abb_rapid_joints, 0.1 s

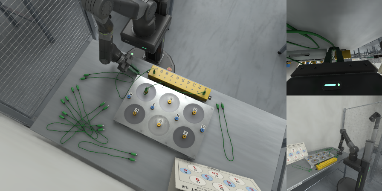R joints 10 55 110 66 55 17, 351 92 17, -4 77 -64, -100 -6 0, 12. Torso joints 489. Base. Camera 909 418 1195, -34 -17 -93, -44 90 0
MoveAbsJ [9.9,55.1,110.3,66.2,54.7,17.1], vmax, fine, tool0;
g_MoveTo 12.4;
Set_torso [489.2];
Set_base [0.0,0.0,0.0];

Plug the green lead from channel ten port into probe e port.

MoveAbsJ [10.1,53.9,110.6,65.4,55.2,18.1], vmax, fine, tool0;
g_MoveTo 0.4;
Set_base [-0.1,0.0,0.0];
